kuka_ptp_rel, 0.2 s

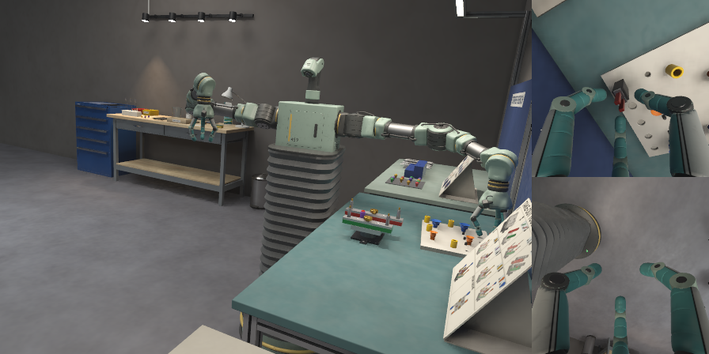R joints 124 88 -95 129 -127 145 -103, 283 -420 270, 0 0 -100, 1 -100 0, 63, tips 0 -39 147, 34 20 147, -34 20 147. L joints 97 73 -118 41 -100 89 -149, 389 751 91, 3 5 -100, 3 -100 -4, 47, tips 0 32 146, 27 -15 146, -27 -16 146. Torso joints 400. Base. Camera 1818 453 513, -92 -33 -23, -36 93 7

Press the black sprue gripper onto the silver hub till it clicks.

R: GRIP(62.3)
L: PTP_REL {A1 -3.55, A2 -0.64, A3 1.01, A4 -1.24, A5 2.61, A6 -2.37, A7 -0.18}
L: GRIP(47.7)
